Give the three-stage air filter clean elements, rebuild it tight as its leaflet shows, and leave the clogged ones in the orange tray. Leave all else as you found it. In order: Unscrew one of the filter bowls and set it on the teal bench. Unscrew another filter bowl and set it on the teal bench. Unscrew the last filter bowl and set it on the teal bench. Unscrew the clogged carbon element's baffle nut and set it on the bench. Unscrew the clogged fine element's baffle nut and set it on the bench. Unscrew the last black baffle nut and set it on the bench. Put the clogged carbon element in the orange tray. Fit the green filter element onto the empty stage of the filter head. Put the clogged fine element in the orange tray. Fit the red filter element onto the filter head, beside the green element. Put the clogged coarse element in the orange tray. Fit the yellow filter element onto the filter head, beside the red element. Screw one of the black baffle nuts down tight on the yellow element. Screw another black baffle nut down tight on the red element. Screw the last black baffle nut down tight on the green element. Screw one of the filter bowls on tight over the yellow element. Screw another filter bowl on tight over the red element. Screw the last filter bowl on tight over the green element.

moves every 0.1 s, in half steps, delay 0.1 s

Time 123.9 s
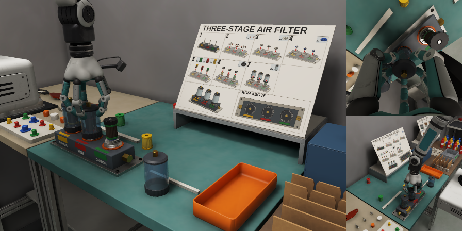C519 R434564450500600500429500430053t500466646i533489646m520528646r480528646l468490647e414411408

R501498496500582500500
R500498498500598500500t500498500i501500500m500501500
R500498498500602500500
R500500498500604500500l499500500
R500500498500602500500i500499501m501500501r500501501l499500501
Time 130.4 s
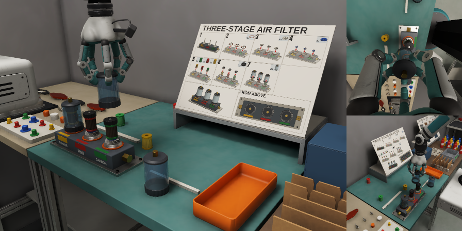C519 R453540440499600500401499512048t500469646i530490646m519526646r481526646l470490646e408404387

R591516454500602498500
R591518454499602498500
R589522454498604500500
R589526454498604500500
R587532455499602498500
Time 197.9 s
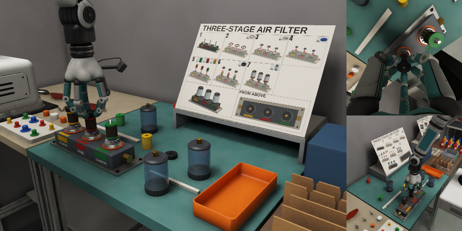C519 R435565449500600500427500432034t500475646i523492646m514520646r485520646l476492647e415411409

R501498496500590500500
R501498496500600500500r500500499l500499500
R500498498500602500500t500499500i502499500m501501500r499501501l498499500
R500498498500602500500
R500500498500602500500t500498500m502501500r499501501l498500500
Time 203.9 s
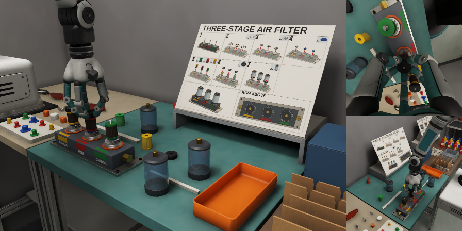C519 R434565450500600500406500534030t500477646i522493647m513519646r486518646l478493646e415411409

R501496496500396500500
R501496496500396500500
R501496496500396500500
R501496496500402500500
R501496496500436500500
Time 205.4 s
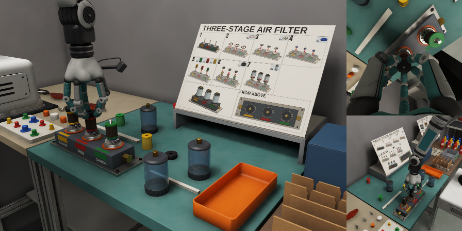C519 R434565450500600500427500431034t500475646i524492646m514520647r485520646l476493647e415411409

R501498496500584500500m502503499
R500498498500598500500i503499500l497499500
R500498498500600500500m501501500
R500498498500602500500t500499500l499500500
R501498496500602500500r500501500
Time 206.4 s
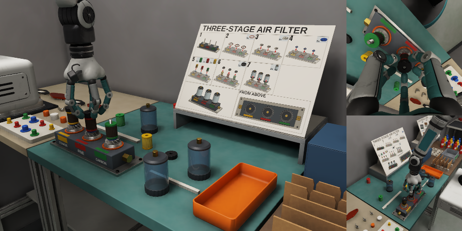C519 R435565450500600500448500585041t500471646i527491646m517523646r483523647l473491646e415411409

R501498496500602500500
R501498496500602500500
R500498498502602500500
R500498498502600500500
R501498496500600500500
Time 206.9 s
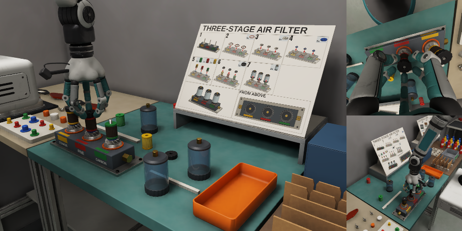C519 R435565450500600500541500591041t500471646i527491646m517523646r483523647l473491646e415411409

R500498498500602500500
R499500498500602500500
R499500496500602500500
R501498496502602500500
R500498498502602500500
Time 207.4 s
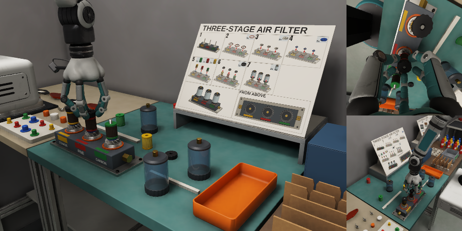C519 R434565449500600500598500518041t500471646i527491646m517523646r483523647l473491646e415411409

R500498498500602500500
R500498498500602500500
R501498496500598500500
R501498496500566500500
R501498496502526500500
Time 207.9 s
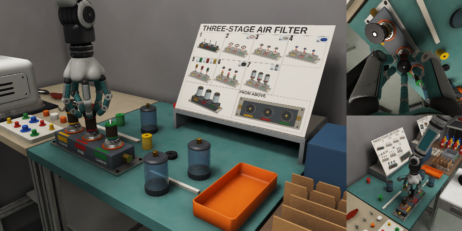C519 R434565450500600499573500432041t500471646i527491646m517523646r483523647l473491646e415411409

hold
R500500498500500500500
hold
hold
R501498496500496500500r500499500l501500500
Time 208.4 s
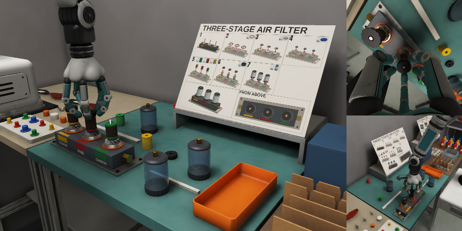C519 R434565450500600500570500428041t500471646i527491646m517523646r483523647l473491646e415411409

R501498496500492500500t500504500i497501500m498497500r502496500l504501500
R501498496500492500500t500507500i493502500m495494500r503496500l504502500
R500498498500488500500t500504500i496502500m497497500r503496500l504502500
R500498498500478500500t500499500i496502500m497496500r503496500l505502500
R501498496500462500500t500501500m500499500r502498500l501500500
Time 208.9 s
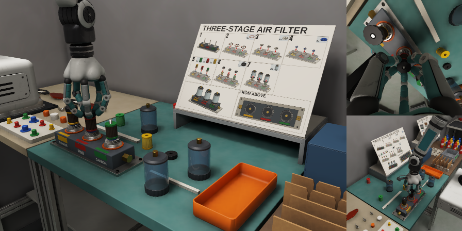C519 R434565450500600500576500435033t500476647i523493646m514520647r485520647l476492647e415411409

R501498496502434500500t500506498i493502497m496494497r505494497l507502497
R500500498502410500500t500511496i486504493m492488493r508489493l513505493
R500498498500400500500t500513494i482505490m489485490r511485490l518507490
R500498498500396500500r511486490
R501498496500396500500t500512494l516506491
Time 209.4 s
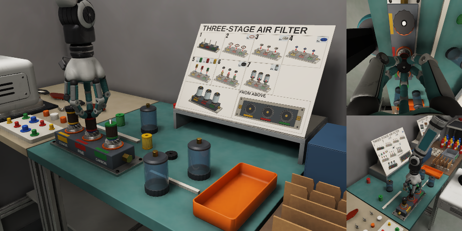C519 R434565450500600500600500504029t500477646i522494646m512518646r486518646l478492646e415411409

R501496496500396500500m491486491
R501498496500396500500
R501498496500398500500
R501496496500398500500
R501496496500396500500
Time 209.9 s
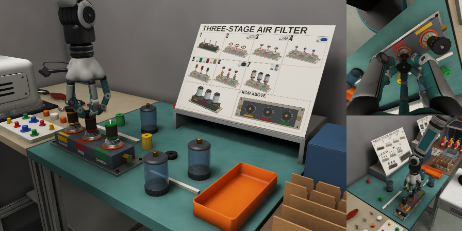C519 R434565450500600500553500585029t500477646i522494646m513518646r487518646l479492646e415411409

R501498496500396500500
R501496496500396500500
R501496496500396500500
R501498496500396500500
R501496496502396500500
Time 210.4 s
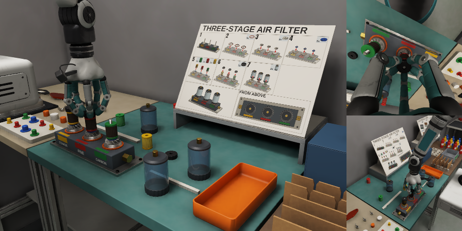C519 R434565450500600500458500591029t500477646i522494646m513518646r487518646l479493646e415411409

R501496496502398500500
R501498496500398498500
R500496498500396498500
R500496498500396500500
R501496496500396500500
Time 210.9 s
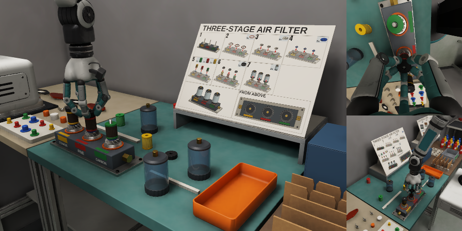C519 R434565450500600500401500515029t500478646i522494646m512518646r487518646l479493646e415411408

R501496496500396500500
R500496498500396500500
R500496498500402500500
R500496498502436500500
R500496498502476500500
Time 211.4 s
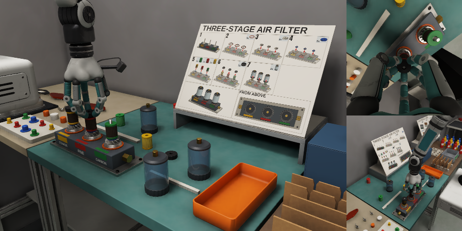C519 R434565450500600500429500430029t500477646i522494646m512518646r487518646l479493646e415411409

Rt500510495i486503493m492488493r509489493l512506493
Rt500508496i489502495m494490495r508491495l510505495
Rt500507497i491502496m495492496r506493496l508504496
R501498496500502500500t500503499i496501499m498497499r502497499l503501499
R501498496500504500500t500499500i500500499m500500499r500499500l500499500
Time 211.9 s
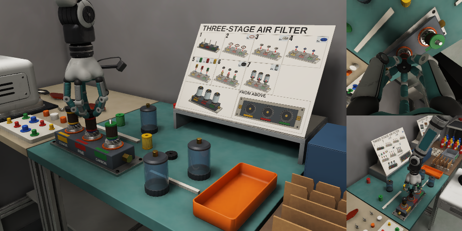C519 R434565450500600500432500427030t500477646i522494646m513519646r487519647l478493646e415411408

R500498498500506500500i501500500r500500499
R500498498500506500500m500500499r500500499l500500499
R501498496500506500500t500499500m500501500r499500500l499500500
R501498496500512500500t500497500i502499500m501502500r498501500l498499500
R501498496500544500500t500496500i504499500m502503500r497502500l497498500
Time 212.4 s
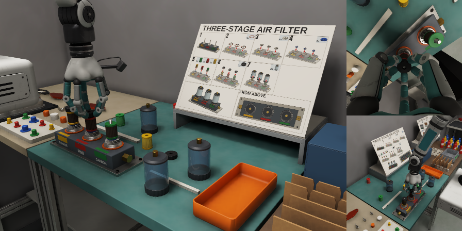C519 R434565450500600500428500431034t500475646i524493646m514520646r485520647l476492646e415411408

R500498498500580500500t500498500i503499500m501502500
R500498498500598500500t500499500m501501500r499502500l498499500
R500500498500602500500i501499500m501501500
R501500496500602500500t500499500r500501500
R501498496500602500500i501499500r500501500l499500500
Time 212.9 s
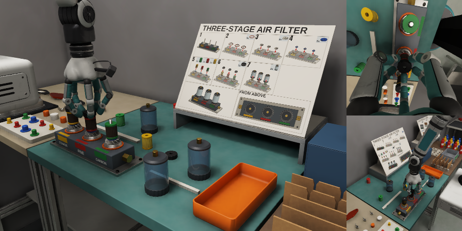C519 R435565450500600500400500503040t500472646i527492646m516523646r483522647l473491646e415411408

R499498496500602500500
R499498498500602500500m501500500
R500498498500602500500
R500498498500600500500
R501498496500600500500
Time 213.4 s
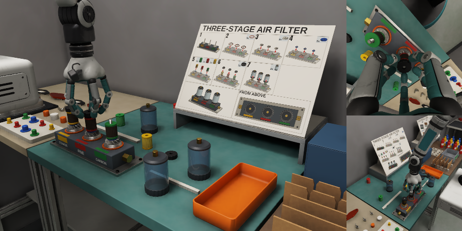C519 R434565450500600500446500584041t500471646i528491647m517523646r483523647l473491647e415411408

R501498496502602500500
R500500498502602500500
R500500498500602500500
R500498498500602500500
R501498496500602500500
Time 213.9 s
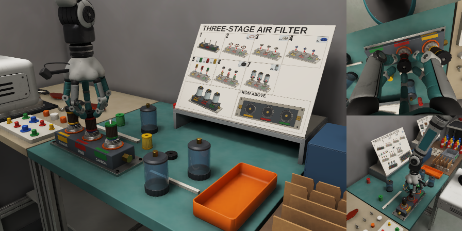C519 R434565450500600500539500592041t500471646i528491647m517523646r483523647l473491647e415411408

R501498496500602500500
R501498496500602500500
R500498498500602500500
R500498498500602500500
R500498498502600500500
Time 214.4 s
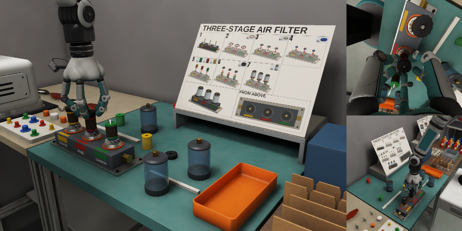C519 R434565450500600500598500519041t500471646i528491647m517523646r483523647l473491647e414411408

R501498496502600500500
R501500496500602500500
R501500496500600500500
R500498498500570500500
R500498498500530500500
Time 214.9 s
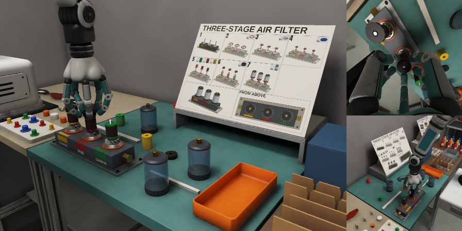C519 R435565449500600500574500433041t500471646i528491647m517523646r483523647l473491647e415411408

hold
hold
R501498496500496500500i499500500r501499500l500501500
R499498496500494500500t500504500i496501500m498498500r503496500l504502500
R499498498500492500500t500505500i495501500m496495500
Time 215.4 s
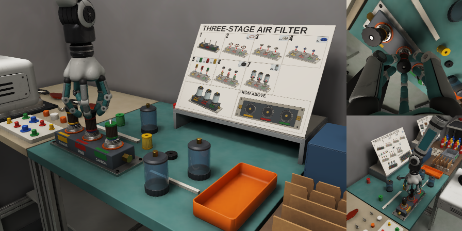C519 R435565450500600500571500429041t500472646i527491647m517523646r484523647l473491647e415411408

R500498498500488500500i495501500m497497500r503496500l505501500
R501498496502476500500t500505500i495501500m497497500r503495500l505501500
R501498496502460500500t500501500i499500500m500499500r501499500l501500500
R501500496500434500500t500505497i493502496m496493497r506494496l507503496
R500500498500410500500t500510495i486504492m492488493r510488492l513506493
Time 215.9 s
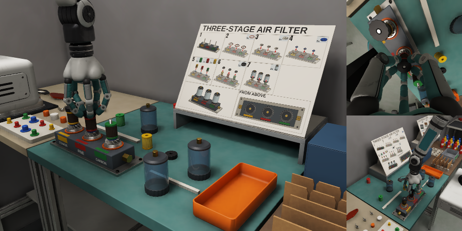C519 R434564450500600500587500450033t500475647i524492647m514520647r485519648l477492647e414411408

R500498498500400500500t500514493i481506489m489484490r512485489l517507490
R500498498500398500500t500513494i482505491
R500498498500396500500t500512494m491485491l516506491
R501496496500396500500
R501496496500396500500
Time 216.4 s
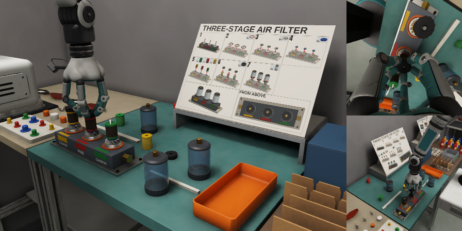C519 R434565450500600500591500542030t500477646i522493646m513519646r486518646l478492646e415411408

R500498498500396500500l515507492
R501496496500398500500
R501496496500398500500
R500498498500396500500
R501496496500396500500
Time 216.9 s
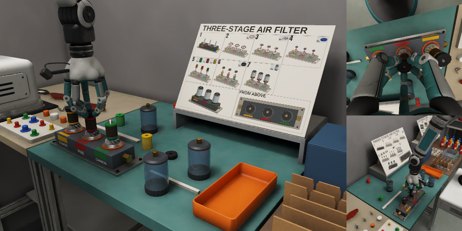C519 R434565450500600500516500599030t500477646i522493646m513519646r486518646l478492646e415411408

R501496496500396500500
R501498496500396500500
R501496496500396500500
R501496496500398500500
R500496498500398500500
